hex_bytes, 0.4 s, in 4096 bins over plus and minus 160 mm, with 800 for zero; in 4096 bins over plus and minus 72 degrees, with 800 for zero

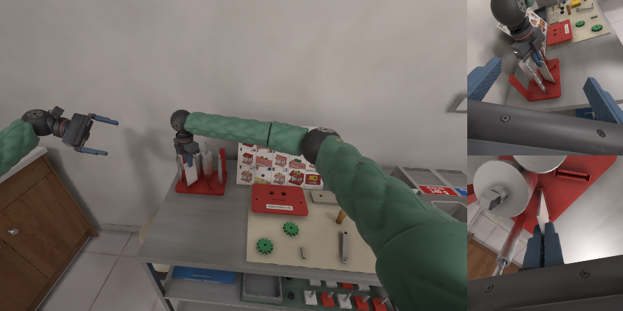R -194 554 699, 1 100 0, 77 0 -64, 2. L -444 371 617, 95 31 8, -11 55 -83, 110. Base. Camera 1569, 0 59 81, 100 -1 0

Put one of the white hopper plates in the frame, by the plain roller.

7FC7FC80A80080081BD36800800800800800800000800800800
